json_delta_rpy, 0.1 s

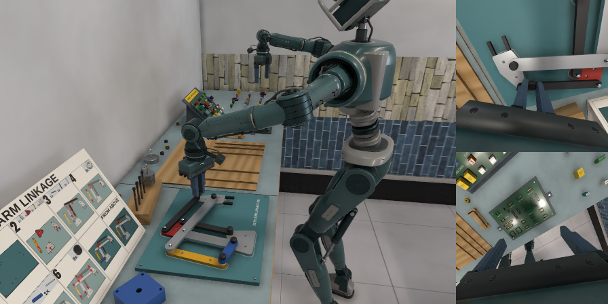R 537 -265 241, 0 0 -100, 0 -100 0, 110. L 352 597 73, 0 -1 -100, 19 98 -1, 17. Base. Camera -215 1373 652, 46 -78 -42, -86 -50 -1

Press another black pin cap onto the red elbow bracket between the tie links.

{"left": {"position": {"x": -2.8, "y": 21.9, "z": -0.7}, "rotation": {"roll": -0.1, "pitch": 0.0, "yaw": 0.3}, "grip": 0.08}}
